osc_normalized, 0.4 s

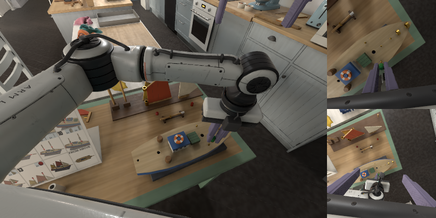R 501 -121 474, 0 0 -100, 0 -100 0, 128. L 379 -117 163, 1 0 -100, 1 -100 0, 15. Base. Head 9 51. Camera 145 13 572, 62 10 -77, 16 -99 0

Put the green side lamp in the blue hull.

[0.000, 0.000, 0.000, 0.000, 0.000, 0.000, -1.00, 0.000, 0.005, -0.101, -0.001, 0.007, 0.007, 0.82, 0.003, 0.000, 0.000, 0.000, 0.000]
